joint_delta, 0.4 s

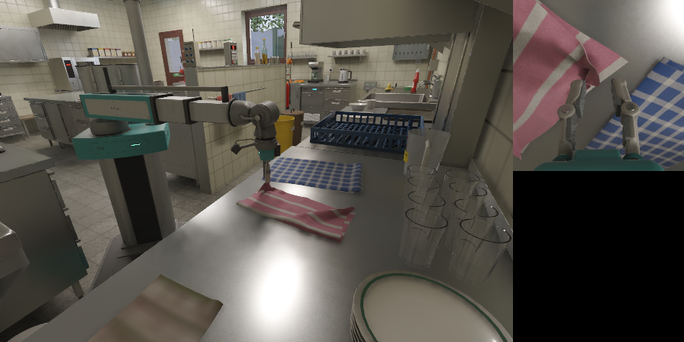R joints -48 115 128 1 -90 -34, 529 542 47, -1 1 -100, -99 14 1, 24. Torso joints 593. Camera 1215 336 376, -89 23 -40, 26 97 -3

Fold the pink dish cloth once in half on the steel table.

T486
